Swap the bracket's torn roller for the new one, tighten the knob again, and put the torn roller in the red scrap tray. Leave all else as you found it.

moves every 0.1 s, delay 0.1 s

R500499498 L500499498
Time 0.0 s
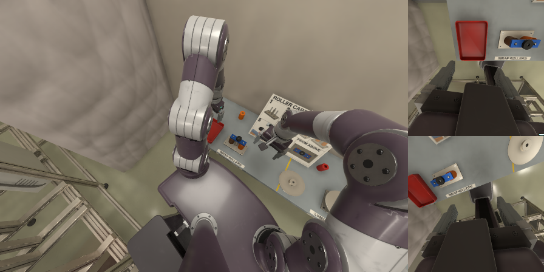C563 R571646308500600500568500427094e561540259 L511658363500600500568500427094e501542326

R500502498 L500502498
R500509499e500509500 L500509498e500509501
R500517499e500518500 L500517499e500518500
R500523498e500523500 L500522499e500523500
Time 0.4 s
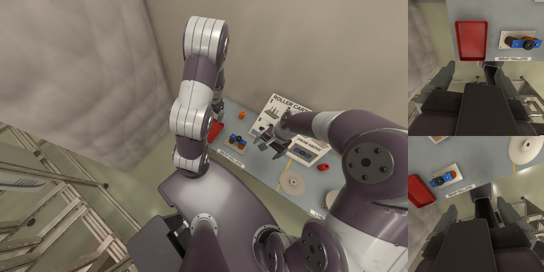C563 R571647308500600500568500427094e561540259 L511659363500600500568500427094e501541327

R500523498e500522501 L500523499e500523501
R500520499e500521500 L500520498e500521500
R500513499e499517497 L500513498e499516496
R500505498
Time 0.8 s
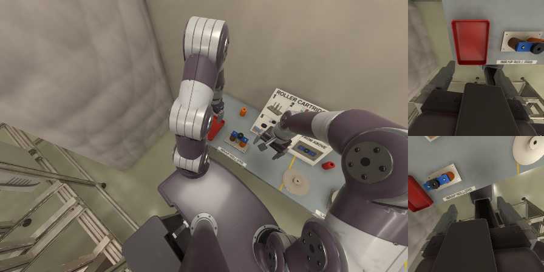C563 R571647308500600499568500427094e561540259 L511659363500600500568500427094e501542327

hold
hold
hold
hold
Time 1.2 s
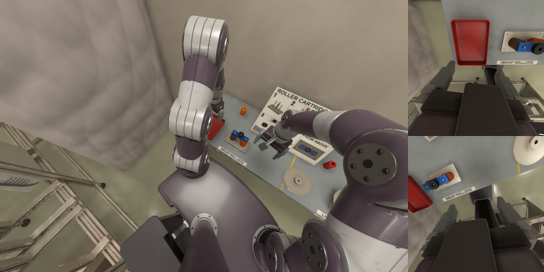C563 R571646308500600500568500427094e561540259 L511658363500600500568500427094e501542326

B500500502
B503500509
B507500522
B511499536
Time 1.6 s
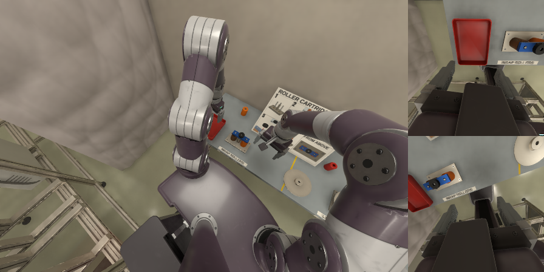C563 R571646308500600500568500427094e561541259 L511658364500600500568500427094e502542326

B515499549
B519500560
B521500568
B523500573
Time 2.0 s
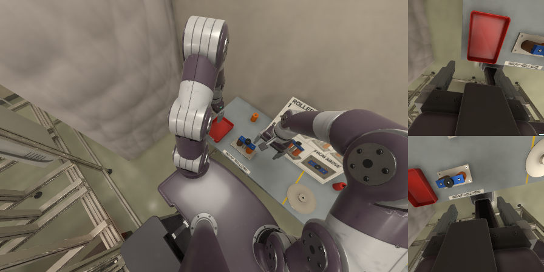C563 R571646308500600500568500427094e560540257 L511658364500600500568500427094e502542326

B523500575
B523500575
B522499571
R499499498 B520499565
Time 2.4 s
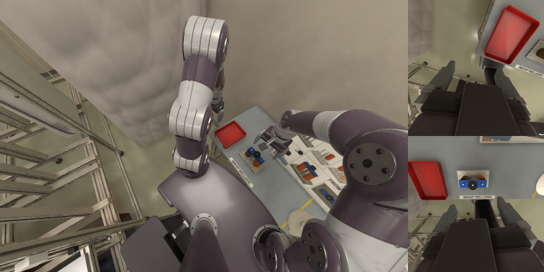C563 R571646308500600499568500427094e560541257 L511658363500600500568500427094e502542325

B517500557
B514500546
B510500532
B506500518
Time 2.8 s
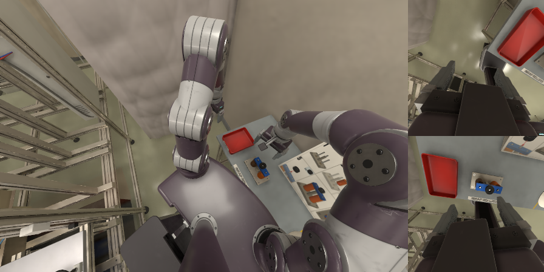C563 R570646307500600499568500427094e560540257 L511658363500600500568500427094e501542325

hold
hold
hold
L500499499
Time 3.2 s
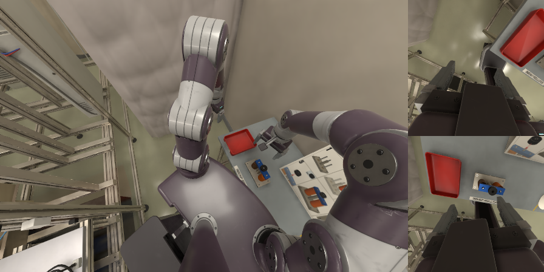C563 R570646307500600500568500427094e561540259 L511658363500600500568500427094e501542326

hold
hold
hold
hold
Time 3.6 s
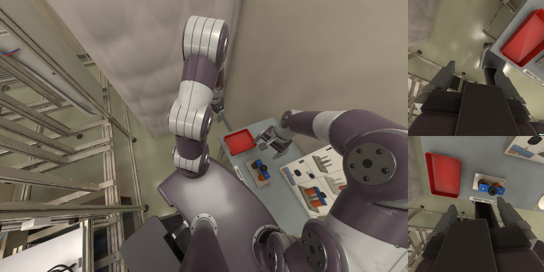C563 R571646308500600499568500427094e561541259 L511658363500600500568500427094e501542326

R509504503500498500466
R520510509500497500500
R531516514500495500500
R539520518501494500500
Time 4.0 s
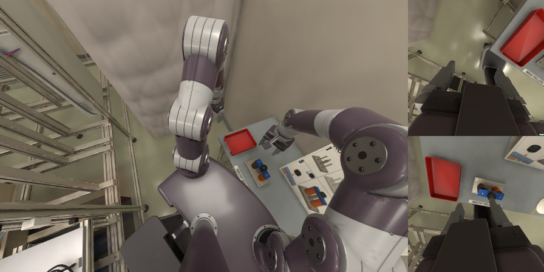C563 R576649311500600499570500429060e564543262 L511658363500600500568500427094e501542326

R543523520501493500500
R543523520501493499500
R543522520501493499500
R542522520501493499500
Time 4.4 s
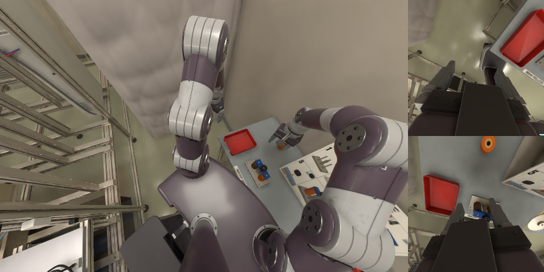C563 R594659319499600499577500437060e573553271 L511658363500600500568500427094e501542326

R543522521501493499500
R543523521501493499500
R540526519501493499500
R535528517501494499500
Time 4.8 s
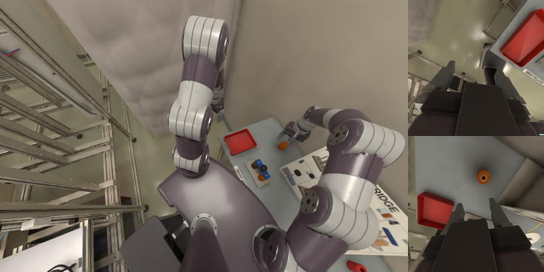C563 R612668328499600499583500445060e585567279 L511658363500600500568500427094e500542326

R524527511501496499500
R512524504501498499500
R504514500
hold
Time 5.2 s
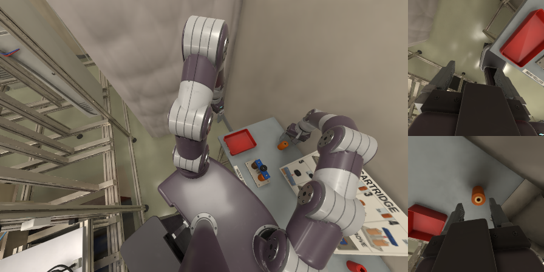C563 R620680332499600499586500449060e591582284 L511658363500600500568500427094e500542326

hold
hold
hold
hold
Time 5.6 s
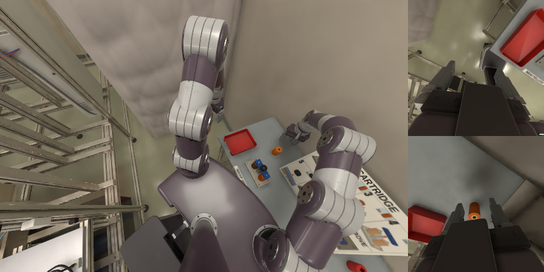C563 R620680333500600500586500449060e591583284 L511658363500600500568500427094e500542326

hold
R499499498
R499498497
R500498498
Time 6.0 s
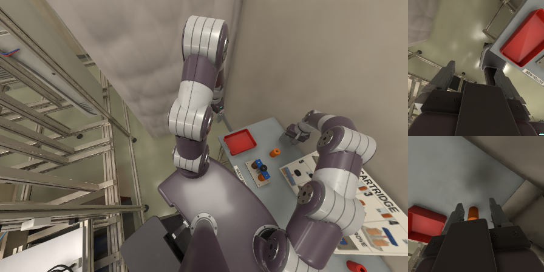C563 R620680332500600500586500449060e591582284 L511658363500600500568500427094e500542326

hold
hold
R491502490
R481504481
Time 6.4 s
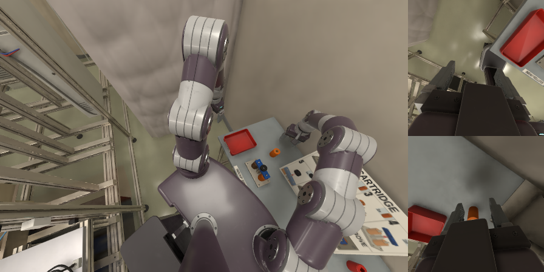C563 R620680332500600500586500449060e591582284 L511658363500600500568500427094e500542326

R473505474
R469507471
R476512477
R487517486
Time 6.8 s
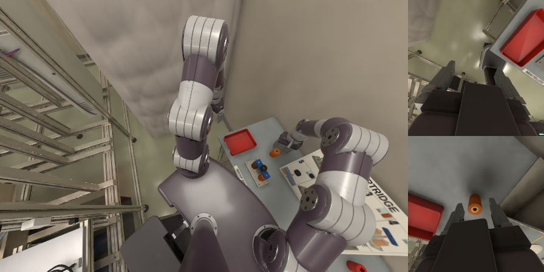C563 R609683322500600500586500449060e587574282 L511658363500600500568500427094e501542326

R495521494
R498521497
R499513499
hold
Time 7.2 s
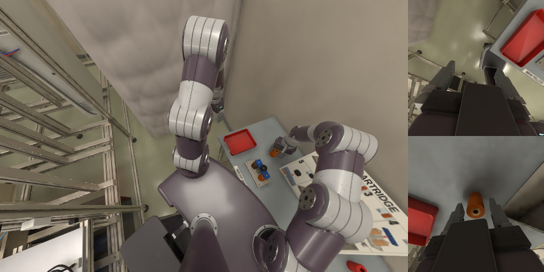C563 R606692320500600499586500449060e587578283 L511658363500600500568500427094e500542326

hold
R500499498501500500464
hold
hold
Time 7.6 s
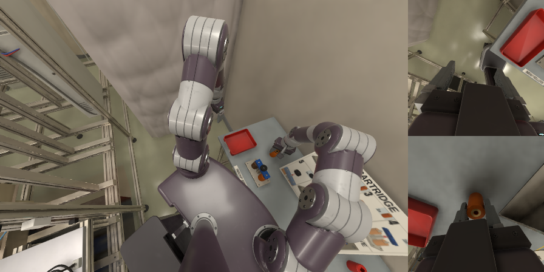C563 R606692320500600500586500449037e587579283 L511658363500600500568500427094e501542326

hold
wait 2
R500486499 L508499490500512500464
R500472499 L517499481500525500500
R500458497500499500500 L525499470500538500500
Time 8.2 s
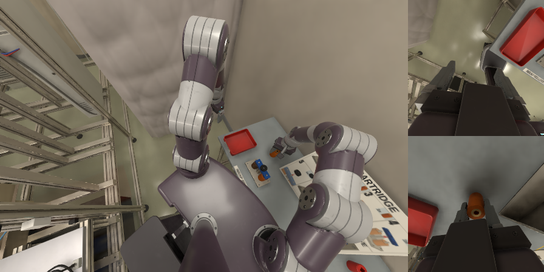C563 R606690320500600500586500449037e587577282 L512658362500600500564500423079e501542325

R499452492499497500500 L531499464500547499500
R498458479499492500500 L535500461500552499500
R497471465499487500500 L536500460500554499500
R498484456500484500500 L536500460500554499500
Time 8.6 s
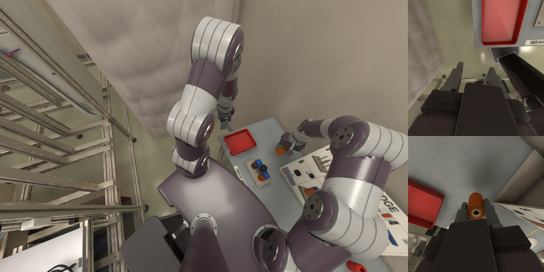C563 R606673316500600500589500454037e584563276 L525658349499600500505500400058e507540318

R501491453500482500500 L535500460499553499500
R505495452499482500500 L535500460499554499500
R509495453498482500500 L536500460499554499500
R514495454499481500500 L536500460499554499500
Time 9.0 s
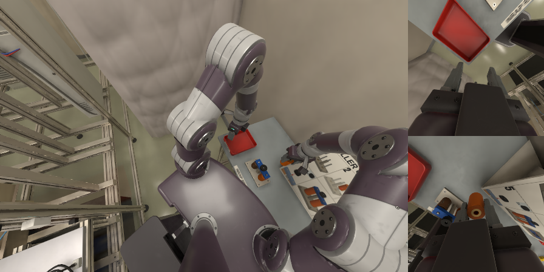C563 R606668298500600501598500478037e584554265 L540659333499600500432500427058e515540310

R518495454499481500500 L536500460499554499500
R519495455499481500500 L535500460499553499500
R519496455499481499500 L535500460499553499500
R519496455499482499500 L535499460498554499500
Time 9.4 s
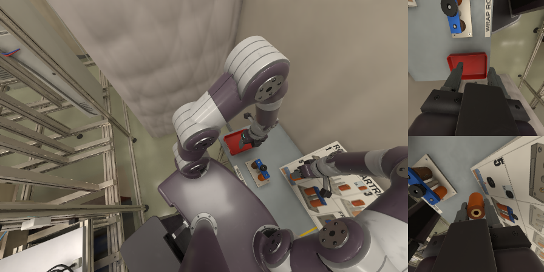C563 R613666279499600501600500506037e588549254 L555659316499600501400499497058e523541302

R519495456499482500500 L535499461498553499500
R516495463499485500500 L533501463499550499500
R511497472499488499500 L529504467499545499500
R505498485499493499500 L520509477499532499500
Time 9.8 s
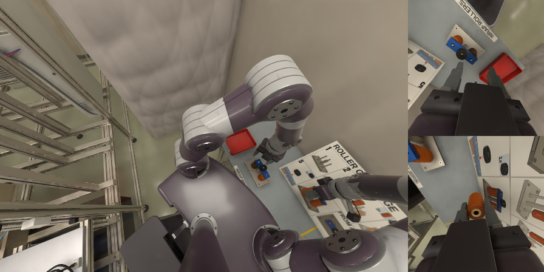C563 R621665262499600501595501531037e592547244 L570660301499600501427498568058e531544294

R501498495 L512514487498519499500
L505517494499509499500
L501516499
L499509499
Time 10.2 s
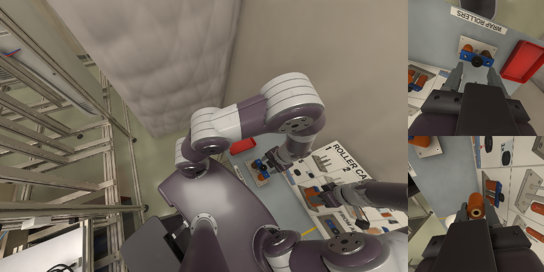C563 R622665258500600500593500536037e592546242 L576665294499600500453499588058e538550291

L498503499
hold
L499499500
hold
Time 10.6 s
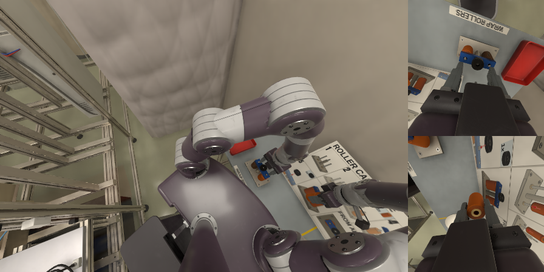C563 R623665258500600500593500536037e593546242 L576668294499600500453499588058e539551291

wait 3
L498499500
R498499501 L497498500
hold
hold
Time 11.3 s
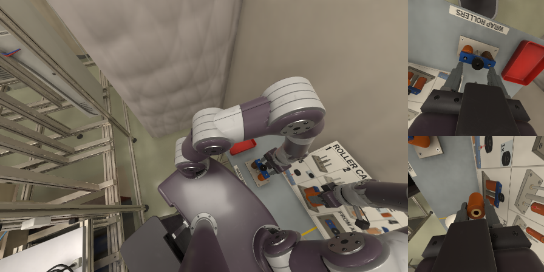C563 R622665258500600500593500536038e593547242 L576668294499600500453499588058e539551291

hold
L497509502500500500492
L496519504
R498499500 L497522504
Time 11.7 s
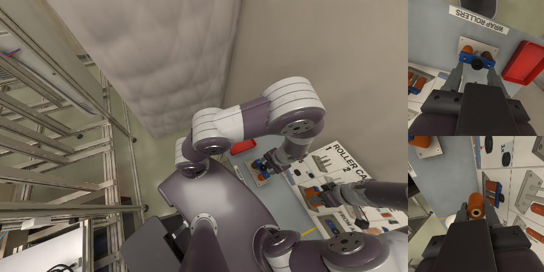C563 R622665258500600500593500536038e593547242 L576669294499600500453499588053e540552291

L498519502500500499500
L499511500
hold
hold
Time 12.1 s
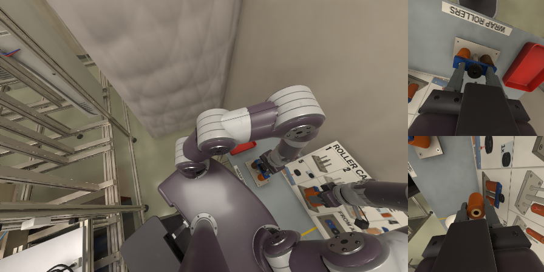C563 R622665258500600500593500536038e592547242 L575677295500600500453500588050e544557292

L498499500500500500470
hold
hold
hold
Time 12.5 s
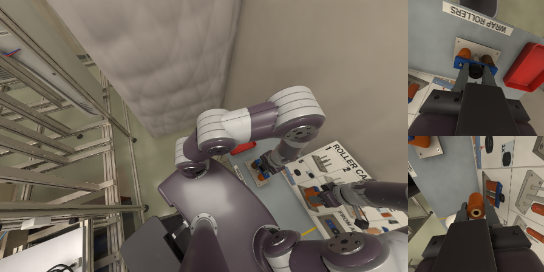C563 R622665258500600500593500536038e592547242 L576677295500600500453500588033e544557292

hold
hold
L498499501500477500500
L498499501500453500500
L498499501500444500500
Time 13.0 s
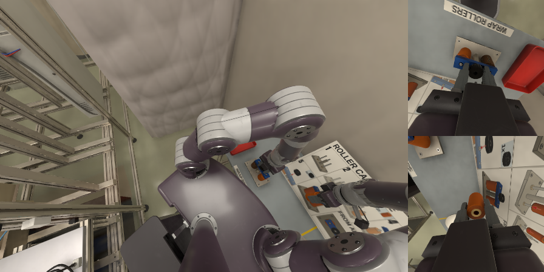C563 R622665258500600500593500536038e592547242 L576677295500600500443500582033e544557292

L498499501500444500500
L498499502500443500500
L498499502500443500500
L497499502500443500500
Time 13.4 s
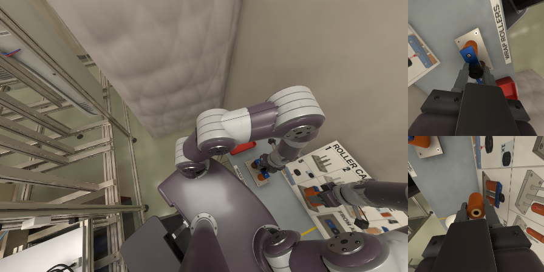C563 R622665258500600500593500536038e592547242 L576677295500600500401500513033e544557293

L497499502500443500500
L497499502500443500500
L497499502500443500500
L497499502500443500500
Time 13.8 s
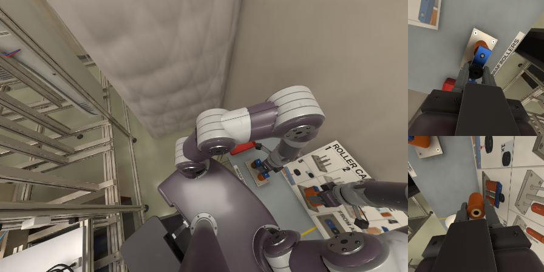C563 R622665258500600500593500536038e592546243 L576677295500600500424500435033e544557293

L497499501500443500500
L496499501500443500500
L496499501500444500500
L496499501500444500500
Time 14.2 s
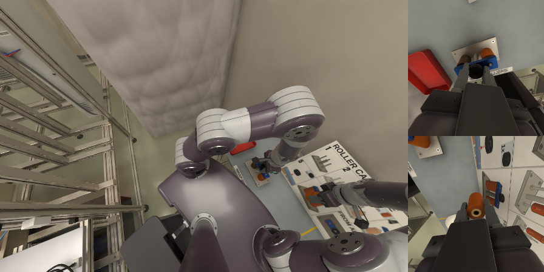C563 R622665258500600500593500536038e592546242 L576677295500600500497500400033e543557292

R498498500 L496499501500443500500
L496499501499443500500
L496499500499443500500
L497499500499443500500
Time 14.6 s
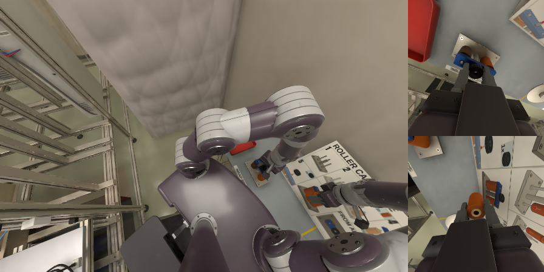C563 R622665258500600500593500536038e592546242 L576677295500600500571500430033e543557292

L497499500499443500500
L497499500499443500500
L497499500499443500500
L497499500499443500500
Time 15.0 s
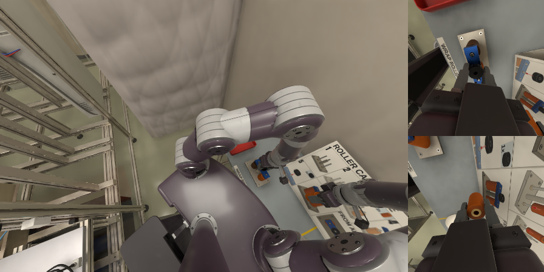C563 R622665258500600500593500536038e592546242 L576677295500600500600500506033e544557292

L497499500500444500500
L498499500500444500500
L498499500500447500515
L498499500500466500510
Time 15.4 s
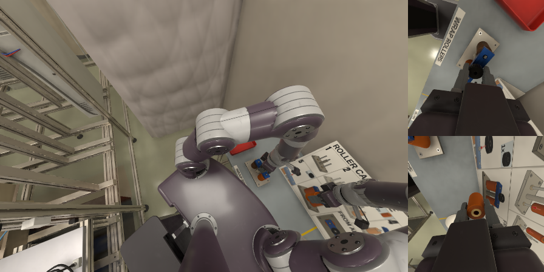C563 R622665258500600500593500536038e592546242 L576677295500600500563500578033e543557292

hold
hold
L499500500500500500500
hold
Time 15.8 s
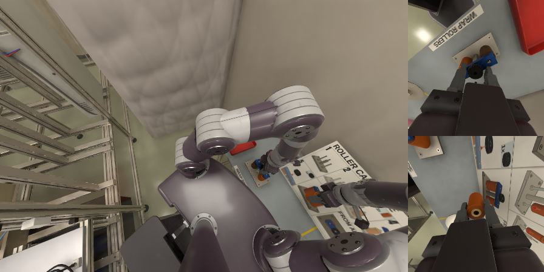C563 R622665258500600500593500536038e592546242 L576677295500600500537500593043e544557292

hold
hold
hold
L499499500500523500500
L499499500500547500500
